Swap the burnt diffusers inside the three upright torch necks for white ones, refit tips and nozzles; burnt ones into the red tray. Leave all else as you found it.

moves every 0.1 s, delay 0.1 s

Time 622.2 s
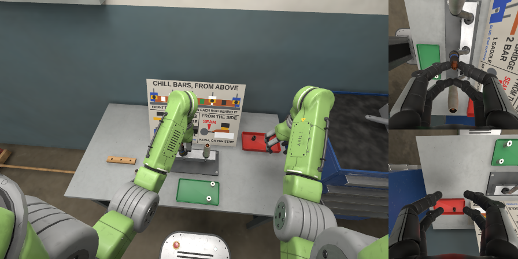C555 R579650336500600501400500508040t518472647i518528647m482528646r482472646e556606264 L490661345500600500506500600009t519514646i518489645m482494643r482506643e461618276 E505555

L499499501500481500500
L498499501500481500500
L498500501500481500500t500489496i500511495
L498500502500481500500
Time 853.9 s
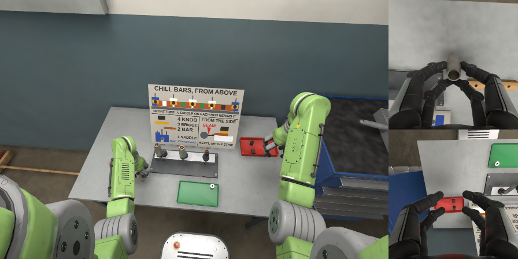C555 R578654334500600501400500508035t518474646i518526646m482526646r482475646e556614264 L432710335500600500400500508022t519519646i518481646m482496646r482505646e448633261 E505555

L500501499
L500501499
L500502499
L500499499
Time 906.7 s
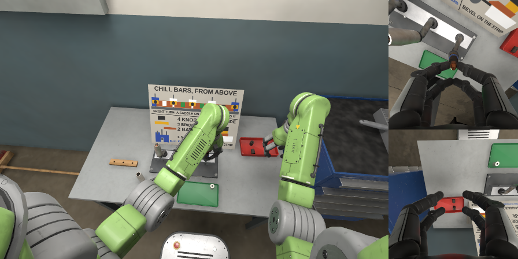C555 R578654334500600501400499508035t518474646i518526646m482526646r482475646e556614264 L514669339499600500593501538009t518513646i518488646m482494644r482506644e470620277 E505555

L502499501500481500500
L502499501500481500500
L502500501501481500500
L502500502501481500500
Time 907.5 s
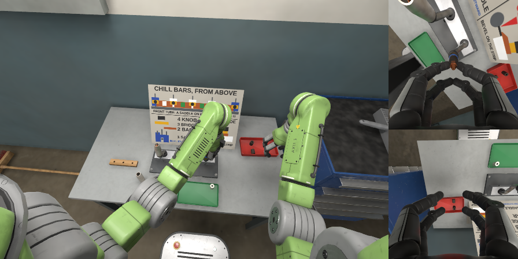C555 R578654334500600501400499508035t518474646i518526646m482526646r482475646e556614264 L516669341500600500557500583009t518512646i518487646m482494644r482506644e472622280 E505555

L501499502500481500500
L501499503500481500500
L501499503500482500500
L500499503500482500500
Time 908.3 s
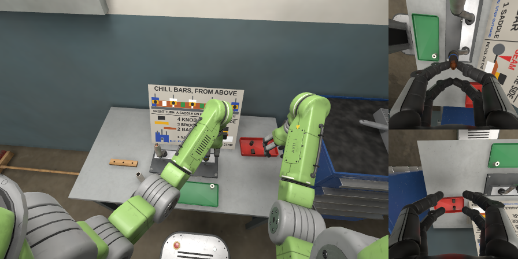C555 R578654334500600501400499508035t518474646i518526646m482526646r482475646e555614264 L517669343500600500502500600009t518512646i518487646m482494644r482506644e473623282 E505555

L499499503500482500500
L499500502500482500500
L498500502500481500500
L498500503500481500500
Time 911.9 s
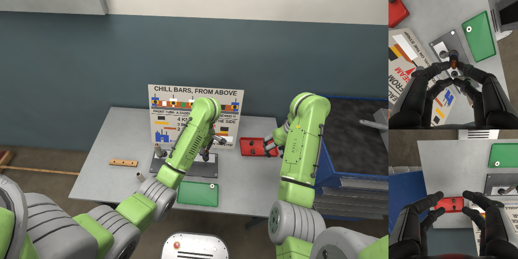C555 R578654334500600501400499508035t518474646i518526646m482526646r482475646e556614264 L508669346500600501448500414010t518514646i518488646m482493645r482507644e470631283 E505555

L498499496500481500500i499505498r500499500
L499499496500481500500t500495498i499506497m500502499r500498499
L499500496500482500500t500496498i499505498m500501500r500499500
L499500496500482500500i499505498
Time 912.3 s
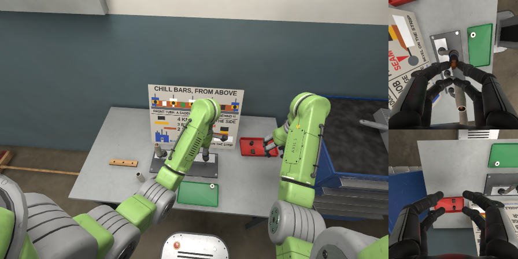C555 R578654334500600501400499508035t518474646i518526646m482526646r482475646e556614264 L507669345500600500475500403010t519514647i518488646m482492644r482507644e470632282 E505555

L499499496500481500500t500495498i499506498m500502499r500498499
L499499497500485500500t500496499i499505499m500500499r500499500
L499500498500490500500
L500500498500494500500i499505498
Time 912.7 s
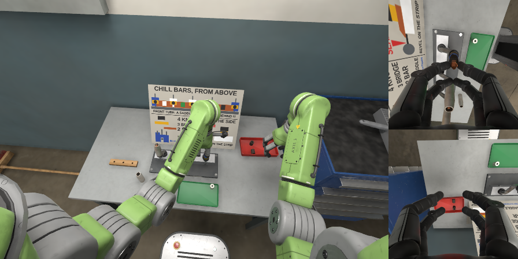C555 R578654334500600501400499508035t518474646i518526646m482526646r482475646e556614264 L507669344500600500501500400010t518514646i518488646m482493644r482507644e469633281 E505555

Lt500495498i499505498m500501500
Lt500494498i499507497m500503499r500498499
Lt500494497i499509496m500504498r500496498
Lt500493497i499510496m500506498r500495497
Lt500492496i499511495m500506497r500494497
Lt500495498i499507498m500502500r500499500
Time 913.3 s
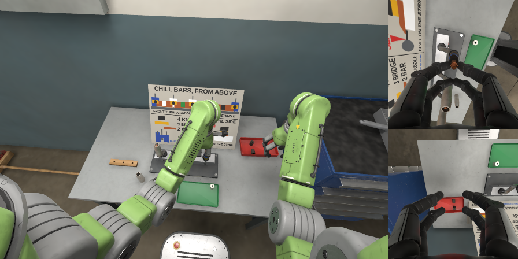C555 R578654334500600501400499508035t518474646i518526646m482526646r482475646e556614264 L507669343500600500506500400010t518514646i518488646m482493644r482507644e470633281 E505555

Lt500494498i499508497m500503499r500497499
Lt500497499i499504499m500501500r500499500
Lt500499499i500502499m500501499
Lt500500499i500499500m500500499r500500499
Lt500501500m500499500r500501500
Lt500502500i500498500m500498500r500502500
L499499499t500502500i500498500m500497500r500503500
Lt500504500i500496500m500496500r500504500
Lt500503500i500496500m500493501r500507501
Li500496500m500492502r500508501
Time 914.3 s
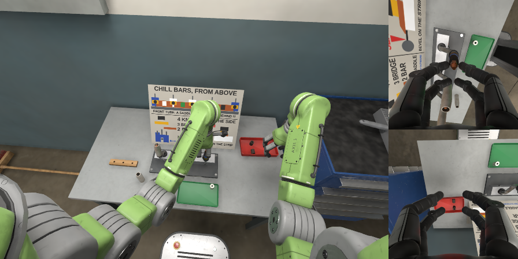C555 R578654334500600501400499508035t518474646i518526646m482526646r482475646e555614264 L507669343500600500506500400018t518518646i518484646m482489644r482511644e469633281 E505555

Lt500501501i500497501m500493503r500507502
L499499499500501499500m500495502
L499499500500504499500r500503501
L499500501500509500500m500498500
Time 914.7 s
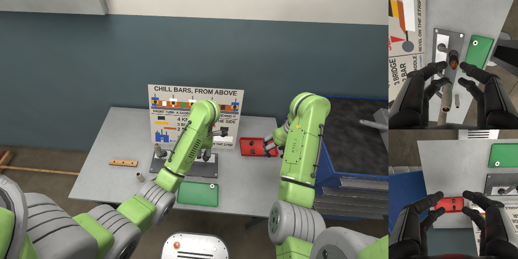C555 R578654334500600501400499508035t518474646i518526646m482526646r482475646e555614264 L507669343500600500505500400023t518520647i518481647m482482646r482518646e469633281 E505555

L500499501500514500500
L500499502500518500500
L500499502500519500500
L500499502500519500500
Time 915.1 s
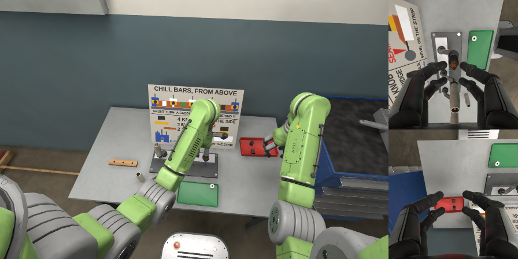C555 R578654334500600501400499508035t518474646i518526646m482526646r482475646e555614264 L507669345500600500482500402024t518520647i518480647m482480646r482520646e470633282 E505555

L500499502500519500500
L500499502501520500500
L501499502501520500500
L501499501500519500500
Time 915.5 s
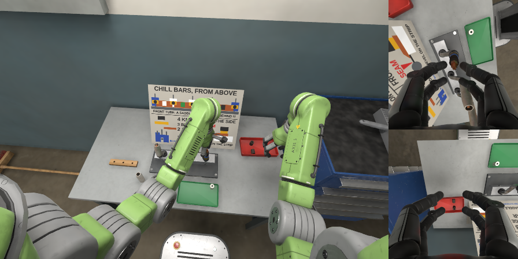C555 R578654334500600501400499508035t518474646i518526646m482526646r482475646e555614264 L508669346500600500454500411024t518520647i518480647m482480646r482520646e470632283 E505555

L501499501500519500500
L501499501500519500500
L501499501500520500500
L502499501500520499500
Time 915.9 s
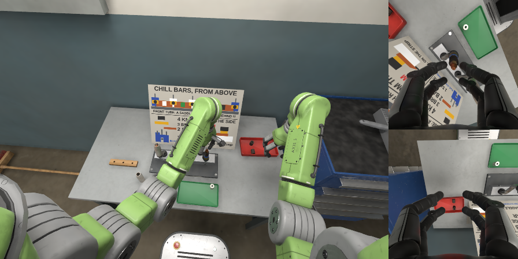C555 R578654334500600501400499508035t518474646i518526646m482526646r482475646e555614264 L509669347500600500430500428024t518520647i518480647m482480646r482520646e471631284 E505555

L502500501500519500500
L502500501500519500500
L502499500500519500500
L501499500500519500500
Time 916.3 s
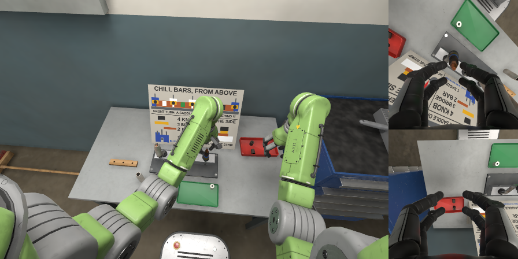C555 R578654334500600501400499508035t518474646i518526646m482526646r482475646e555614263 L510669348500600500412500452024t518520647i518480647m482480646r482520646e471629285 E505555

L502499500500519500500
L502500500500519499500
L502499500501520499500
L502499500501520500500
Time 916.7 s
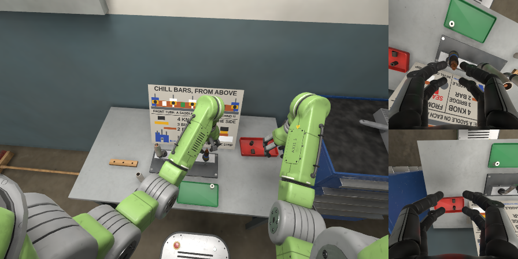C555 R578654334500600501400499508035t518474646i518526646m482526646r482475646e555614263 L511669348500600500402500480024t518520647i518480647m482480646r482520646e472628285 E505555

L503499499500519500500
L502499498500519500500
L502499499500519500500
L502499499500519500500
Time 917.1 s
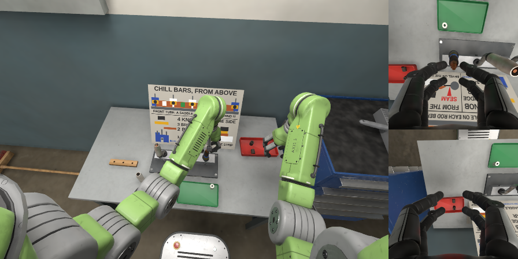C555 R578655334500600501400499508035t518474646i518526646m482526646r482475646e555614263 L513669348500600500400500510024t518520647i518480647m482480646r482520646e472628285 E505555

L502499498500520500500
L502499497500519500500
L502499497500519500500
L502499498500519500500
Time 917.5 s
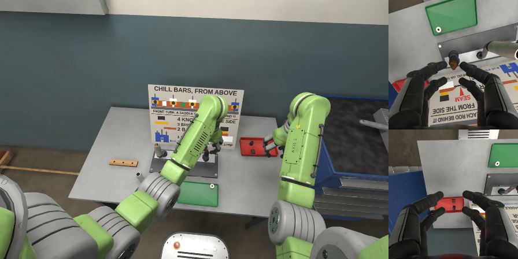C555 R578655334500600501400499508035t518474646i518526646m482526646r482475646e555614263 L514669348500600500408500538024t518520647i518480647m482480646r482520646e473627285 E505555

L502499498500520500500
L502500497500520500500
L501500496500519499500
L501499497500519499500
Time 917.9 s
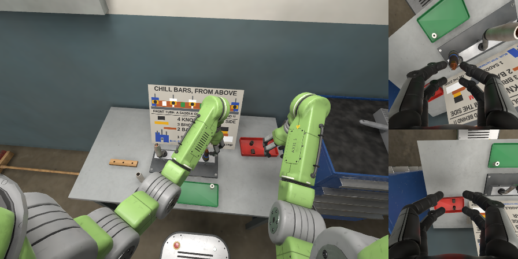C555 R578655334500600501400499508035t518474646i518526646m482526646r482475646e555614263 L515669347500600499423500564024t518520647i518480647m482480646r482520646e473626285 E505555

L500499497500519500500
L501499497501519500500
L501499497501519500500
L500499496500520500500
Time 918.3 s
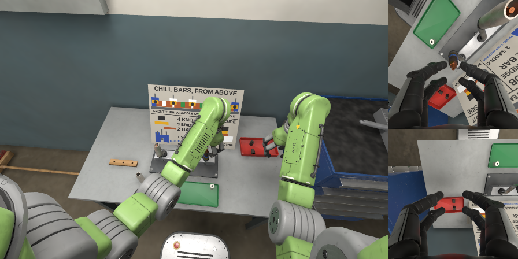C555 R578654334500600501400499508035t518474646i518526646m482526646r482475646e555614264 L516669346500600500445500584024t518520647i518480647m482480646r482520646e473625284 E505555

L500499496500520500500
L500500496500519500500
L500499497500519500500
L500499497500519500500
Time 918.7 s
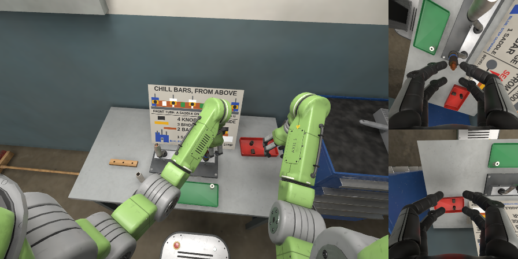C555 R578655334499600501400499508035t518474646i518526646m482526646r482475646e555614264 L517669345500600500472500596024t518520647i518480647m482480646r482520646e473624283 E505555

L500500496500519500500
L500500495500519500500
L499499495500520500500
L498499495500520500500
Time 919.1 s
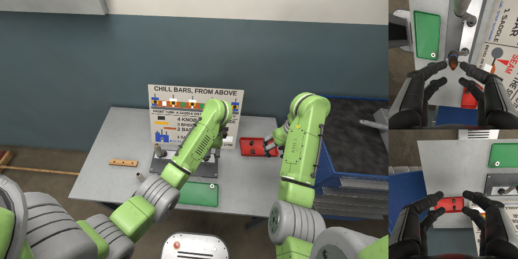C555 R578655334499600501400499508035t518474646i518526646m482526646r482475646e555614264 L517669343500600500502500600024t518520647i518480647m482480646r482520646e473624282 E505555

L498500495500519500500
L499499496500519500500
L499500496500519500500
L498499497500519500500
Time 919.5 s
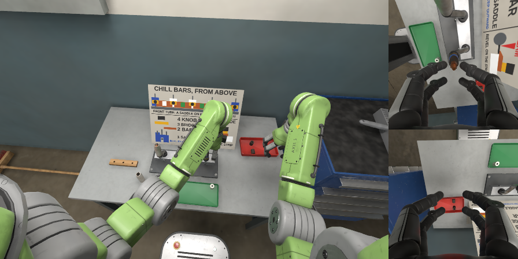C555 R578654334500600501400499508035t518474646i518526646m482526646r482475646e555614264 L517669342499600500531500595024t518520647i518480647m482480646r482520646e472623281 E505555

L497499497500519500500
L497499496500519500500
L497500496500520500500
L498499497500520499500
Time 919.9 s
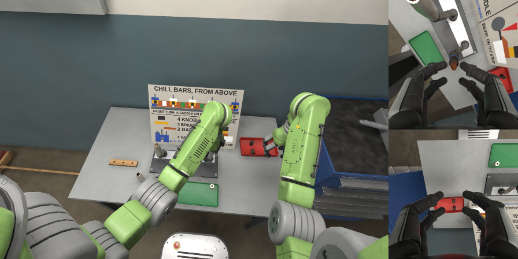C555 R578655334499600501400499508035t518474646i518526646m482526646r482475646e555614264 L516669340499600500557501582024t518520647i518480647m482480646r482520646e472622280 E505555

L497499497500519500500
L497499497500519500500
L497500497500519500500
L496500497500519500500
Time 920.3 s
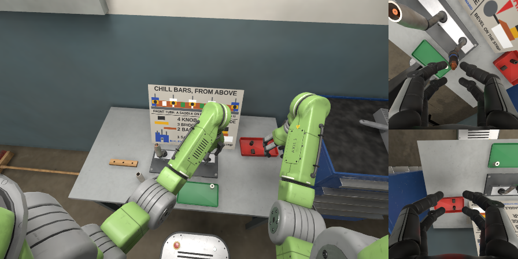C555 R578655334499600501400499508035t518474646i518526646m482526646r482475646e555614264 L515669339500600500579500561024t518520647i518480647m482480646r482520646e471622279 E505555

L496499497500519500500
L495498498500520500500
L495500498500520500500
L496500498500519500500
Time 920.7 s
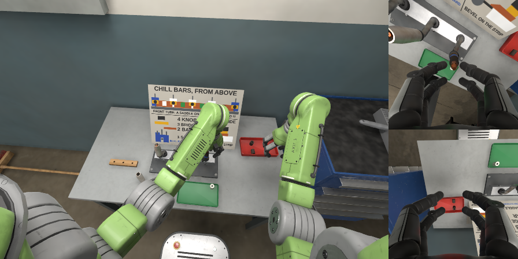C555 R578654334499600501400499508035t518474646i518526646m482526646r482475646e555614264 L513669339499600500594501535024t518520647i518480647m482480646r482520646e470621277 E505555

L497499499500519500500
L497499499500519500500
L497499498500519500500
L497499499500520499500
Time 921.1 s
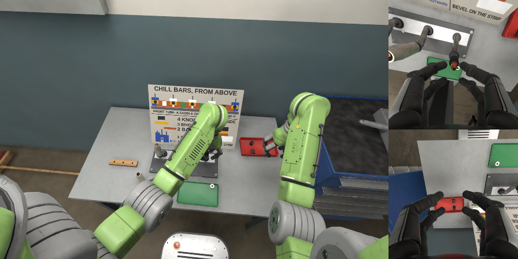C555 R578655334500600501400499508035t518474646i518526646m482526646r482475646e555614264 L512669339499600500600501507024t518520647i518480647m482480646r482520646e469620277 E505555

L496499499500520500500
L495499500500519500500
L496499500500519500500
L496499500500519500500
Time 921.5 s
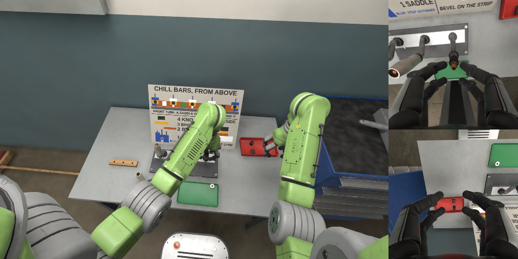C555 R578654334500600501400499508035t518474646i518526646m482526646r482475646e555614264 L511669339500600500597500476024t518520647i518480647m482480646r482520646e468618276 E505555

L496500500500519500500
L496500500500519500500
L497499501500515500500
L498499500500510500500
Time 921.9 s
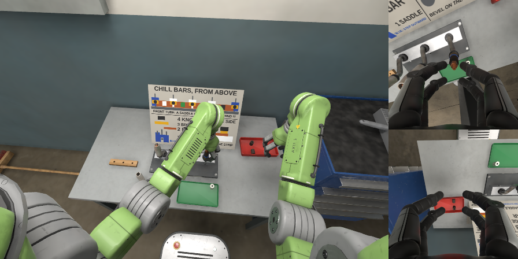C555 R578654334500600501400499508035t518474646i518526646m482526646r482475646e555614264 L509669339499600500587500450024t518520647i518480647m482480646r482520646e467617276 E505555

L499499500500506499500
hold
L500499499501500500500
Le501491500
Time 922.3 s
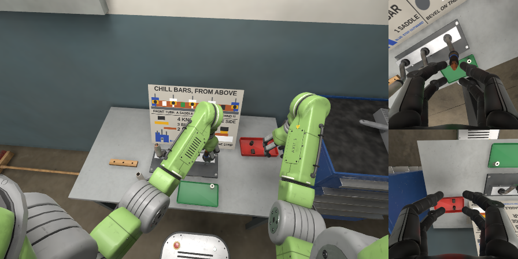C555 R578654334500600501400499508035t518474646i518526646m482526646r482475646e555614264 L509669340500600500583500444024t518520647i518480647m482480646r482520646e467617276 E505555

hold
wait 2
Lt500497500i500503500m500502500r500498500
Lt500497499i500504499m500503499
Lt500494498i500509497m500508498r500492498
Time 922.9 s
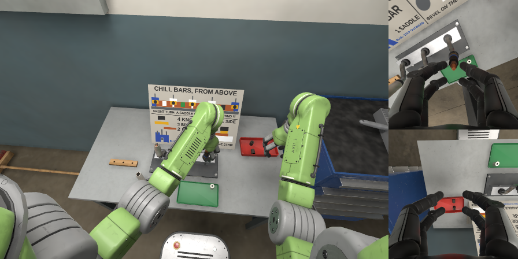C555 R578655334500600501400499508035t518474646i518526646m482526646r482475646e555614264 L509669340500600500583500444022t518519647i518481647m482480646r482519646e467616276 E505555

Lt500499500i500501500m500500501r500500501
Lt500497499i500504499m500503499r500496499
Lt500493498i500509497m500508497r500492497
Lt500490497i500513495m500513495r500486495
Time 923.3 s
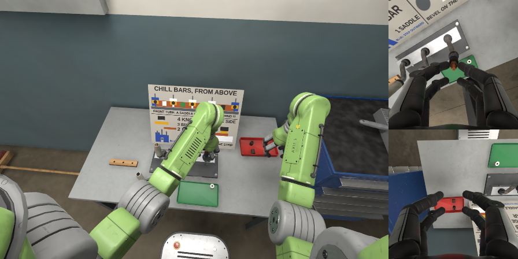C555 R578654334500600501400499508035t518474646i518526646m482526646r482475646e555614264 L509669340500600500583500444014t518515646i518486646m482484646r482516646e467616276 E505555

Lr500490496
Lt500491497i500512496m500507498r500494498
Lt500490496i500513495r500495498
hold
hold
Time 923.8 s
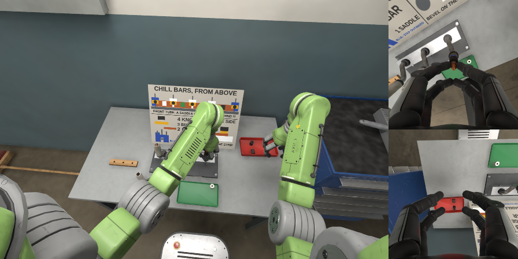C555 R578655334500600501400499508035t518474646i518526646m482526646r482475646e555614264 L509669340500600500583500444009t518513646i518488645m482494643r482506643e467616276 E505555

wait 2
L499499498500496500500
L500499498500491500500
L501500498500486500500
L501500497500483500500
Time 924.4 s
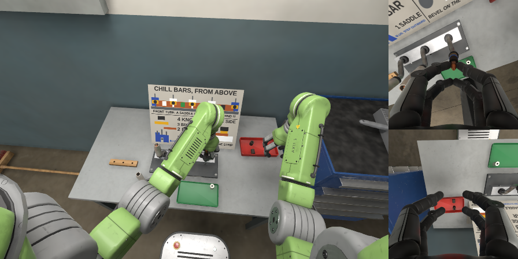C555 R578655334499600501400499508035t518474646i518526646m482526646r482475646e555614264 L510669339500600500587501452009t518513646i518488645m482494643r482506643e467616276 E505555

L501500497500481500500
L502500498500481500500
L502499498500481500500
L501499498500481500500
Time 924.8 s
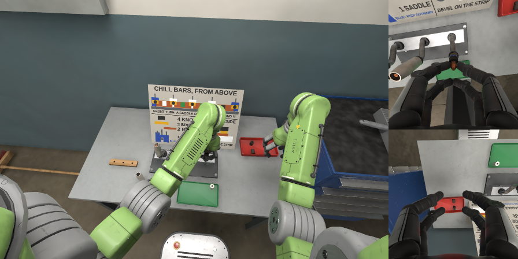C555 R578655334500600501400499508035t518474646i518526646m482526646r482475646e555614264 L511669339499600500597501478009t518513646i518488645m482494643r482506643e468617276 E505555

L501500499500481500500
L502500499500481500500
L501499498500481500500
L501499499500481499500
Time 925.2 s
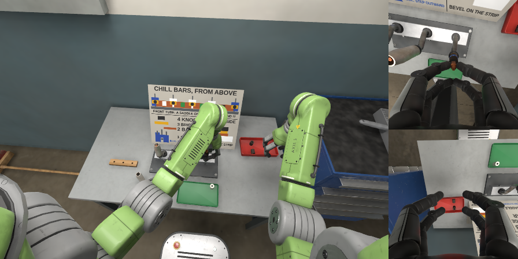C555 R578655334499600501400499508035t518474646i518526646m482526646r482475646e555614264 L512668339499600500600501507009t518513646i518488645m482494643r482506643e469618277 E505555

L502500499500481500500
L502500499500481500500
L502500499500481500500
L502499500500481500500
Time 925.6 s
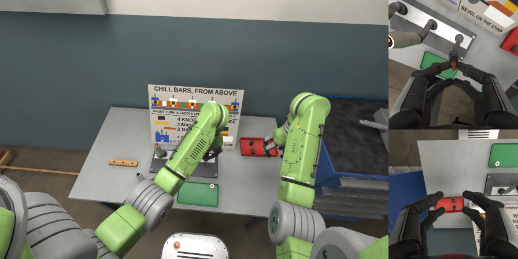C555 R578655334500600501400499508035t518474646i518526646m482526646r482475646e555614263 L513669339500600500594500535009t518513646i518488645m482494643r482506643e469619277 E505555

L502500500500481500500
L502500500500481500500
L502500500500481500500
L502499501500481500500
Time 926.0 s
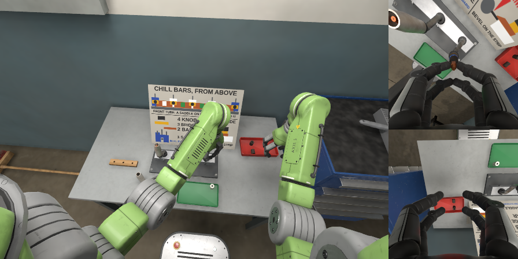C555 R578654334500600501400499508035t518474646i518526646m482526646r482475646e556614264 L515669339499600500579501561009t518513646i518488645m482494643r482506643e470620278 E505555

L502499501500481500500
L501499501500481500500
L501499501500481499500
L501500501501481499500
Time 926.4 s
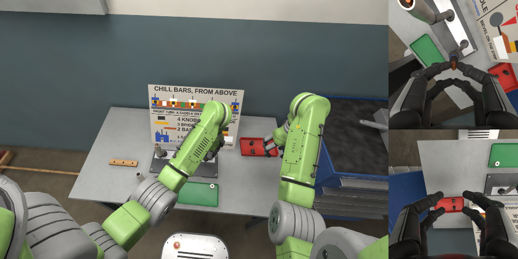C555 R578654334500600501400499508035t518474646i518526646m482526646r482475646e555614263 L516668340499600499559501581009t518513646i518488645m482494643r482506643e471621279 E505555

L501500501501481500500
L501499501500482500500
L501500501500482500500
L501500502500481500500
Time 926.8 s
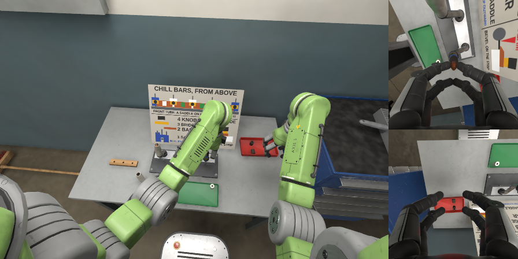C555 R578654334500600501400500508035t518474646i518526646m482526646r482475646e556614264 L516668342500600500533500594009t518513646i518488645m482494643r482506643e472622280 E505555

L501499502500481500500
L500499502500481500500
L500500502500481500500
L500500502500481500500
